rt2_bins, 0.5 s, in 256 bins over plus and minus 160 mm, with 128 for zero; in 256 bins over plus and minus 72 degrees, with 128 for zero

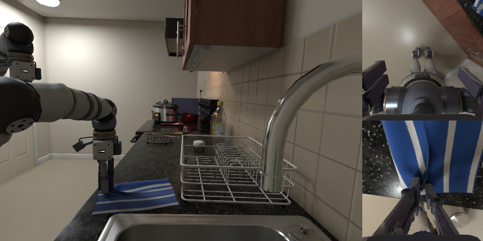R 429 -235 939, 0 0 -100, -59 -81 0, 10. L 281 -1 1156, 0 0 -100, 0 -100 0, 120. Camera 156 -798 1221, 72 68 -13, 69 -73 3

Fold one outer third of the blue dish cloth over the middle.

0 133 117 155 127 127 129 204 128 128 128 128 128 128 0
